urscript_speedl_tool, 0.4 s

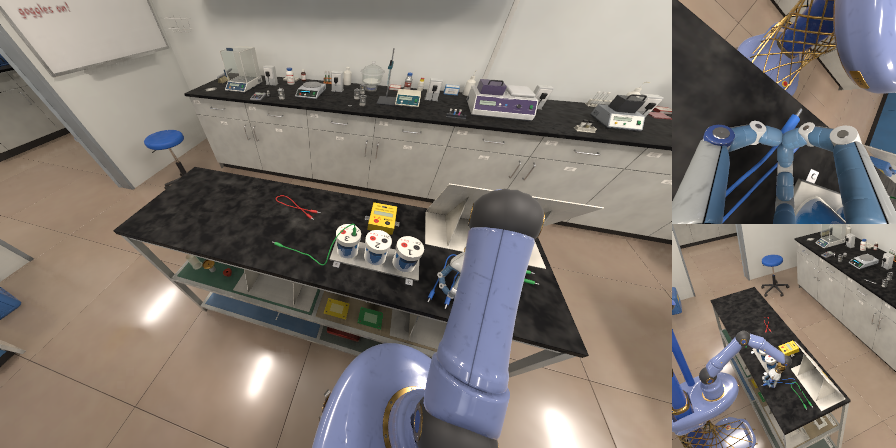R 355 669 314, -34 82 -46, -94 -29 19, 2, tips 0 -10 132, 6 3 130, -8 6 132. Base. Head 15 47. Camera 704, 0 73 68, 100 0 0

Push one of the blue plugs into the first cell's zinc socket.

speedl(in_tool([0.025, 0.010, -0.082, 0.08, -0.16, -0.01]), a=5)
rq_move(255)
set_thumb([0.000, 0.000, 0.000])
set_index([0.000, 0.000, 0.000])
set_middle([0.003, -0.001, -0.002])
set_base([0.000, 0.000, 0.000])
set_head([0.00, 0.00])
